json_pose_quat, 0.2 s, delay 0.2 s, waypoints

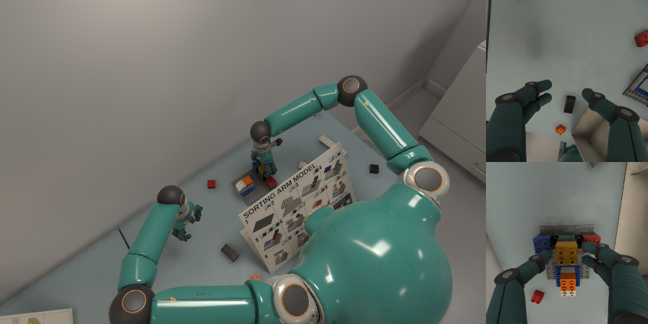R 484 -35 892, 0 0 -100, -100 3 0, 46, tips 0 -32 146, 12 31 147, -12 31 146. L 433 315 953, 0 0 -100, 34 -94 0, 46, tips 0 32 146, 12 -31 147, -12 -31 147. Base. Camera 4 304 1932, 46 -24 -86, -59 -80 -9
{"right": {"position": [0.484, -0.035, 0.892], "rotation": [0.001, 0.696, -0.718, 0.002], "gripper": 0.046, "thumb": [0.000, -0.032, 0.146], "index": [0.012, 0.031, 0.147], "middle": [-0.012, 0.031, 0.146]}, "left": {"position": [0.433, 0.315, 0.953], "rotation": [0.002, 0.985, 0.171, 0.000], "gripper": 0.046, "thumb": [0.000, 0.032, 0.146], "index": [0.012, -0.031, 0.147], "middle": [-0.012, -0.031, 0.147]}, "base": [0.000, 0.000, 0.000]}

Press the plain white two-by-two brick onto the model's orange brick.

{"right": {"position": [0.491, -0.060, 0.923], "rotation": [-0.002, 0.693, -0.721, -0.001], "middle": [-0.012, 0.030, 0.146]}, "left": {"position": [0.434, 0.314, 0.952], "gripper": 0.044, "index": [0.012, -0.030, 0.147]}, "base": [-0.001, 0.000, 0.000]}
